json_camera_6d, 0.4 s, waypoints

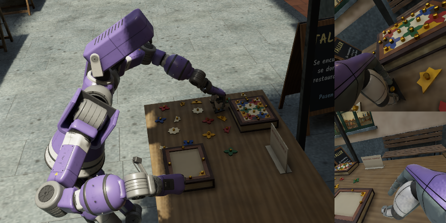R 21 242 1393, 4 24 97, 100 -9 -2, 15, tips 15 26 124, 15 68 125, 6 44 74, -10 40 66. L 272 -19 2159, 9 86 51, -95 23 -23, 13, tips 15 -27 125, 15 -66 125, 7 -43 74, -10 -40 66. Base. Camera 1135, -9 -85 -51
{"right": {"position": [0.021, 0.242, 1.393], "rotation": [-0.079, -0.967, 0.241, 0.996, -0.087, -0.024], "gripper": 0.015, "thumb": [0.015, 0.026, 0.124], "index": [0.015, 0.068, 0.125], "middle": [0.006, 0.044, 0.074], "ring": [-0.010, 0.040, 0.066]}, "left": {"position": [0.272, -0.019, 2.159], "rotation": [0.311, 0.461, -0.831, -0.946, 0.232, -0.226], "gripper": 0.013, "thumb": [0.015, -0.027, 0.125], "index": [0.015, -0.066, 0.125], "middle": [0.007, -0.043, 0.074], "ring": [-0.010, -0.040, 0.066]}, "base": [0.000, 0.000, 0.000]}

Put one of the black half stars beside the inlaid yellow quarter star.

{"right": {"position": [0.021, 0.242, 1.393], "rotation": [-0.078, -0.967, 0.241, 0.996, -0.087, -0.024], "gripper": 0.014, "thumb": [0.015, 0.026, 0.124], "index": [0.015, 0.068, 0.125], "middle": [0.006, 0.044, 0.074], "ring": [-0.010, 0.040, 0.065]}, "left": {"position": [0.272, -0.019, 2.159], "rotation": [0.311, 0.462, -0.831, -0.946, 0.232, -0.225], "gripper": 0.003, "thumb": [0.015, -0.035, 0.125], "index": [0.015, -0.060, 0.126], "middle": [0.007, -0.043, 0.073], "ring": [-0.010, -0.041, 0.065]}, "base": [0.000, 0.000, 0.000]}
